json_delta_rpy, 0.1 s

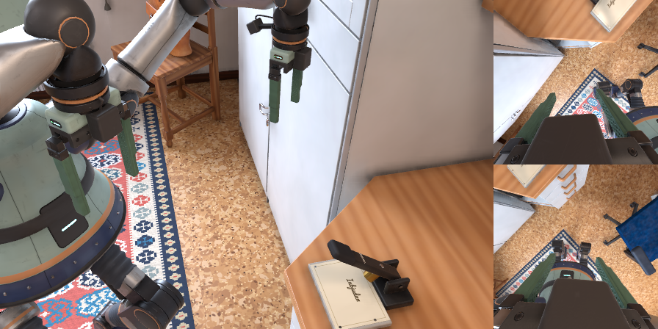R 346 -28 339, 0 0 -100, 0 -100 0, 80. L 396 396 257, 0 0 -100, 0 -100 0, 80. Camera 741 -288 742, -41 64 -65, 84 54 0

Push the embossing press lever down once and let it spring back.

{"right": {"position": {"x": -0.2, "y": -0.1, "z": -3.0}}, "left": {"position": {"x": -0.2, "y": -0.2, "z": -3.4}}}
